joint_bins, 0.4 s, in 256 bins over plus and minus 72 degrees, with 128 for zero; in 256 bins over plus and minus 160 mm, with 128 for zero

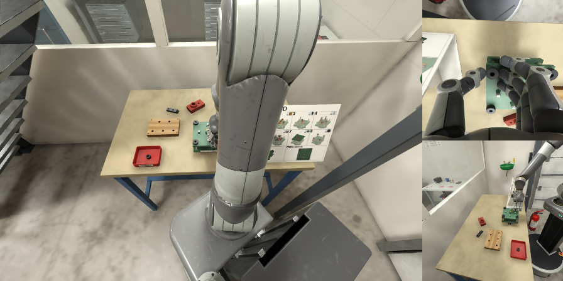R joints 40 9 5 136 -12 41 -99, 354 -205 124, 0 0 -100, 57 82 0, 26, tips 0 -26 176, 30 23 178, 0 23 178, -30 22 178. Torso joints 817. Base. Head -36 55. Camera -2 114 795, 46 -34 -82, -59 -81 0

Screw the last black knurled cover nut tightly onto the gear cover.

131 128 131 128 127 128 150 12 128 146 119 128 119 124 128 119 124 128 119 124 128 128 128 128 128 128
